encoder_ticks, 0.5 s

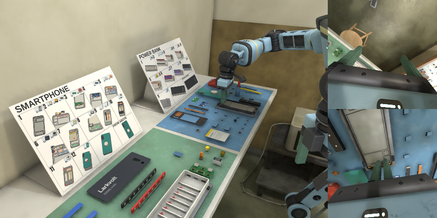R joints 83 63 -77 109 -106 83 -114, 444 -336 859, 1 0 -100, 35 94 0, 8. L joints 124 93 -90 138 -80 100 -119, 290 389 1041, 0 0 -100, -25 97 0, 110. Torso joints 453. Base. Camera 529 855 1418, 16 -87 -46, -98 -17 0
2994,2760,1172,3284,843,2988,752,8,3460,3108,1027,3622,1135,3182,692,110,453,0,0,2048

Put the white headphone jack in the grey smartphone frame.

2992,2753,1171,3278,841,2986,752,7,3460,3107,1027,3622,1135,3182,692,110,453,0,0,2048
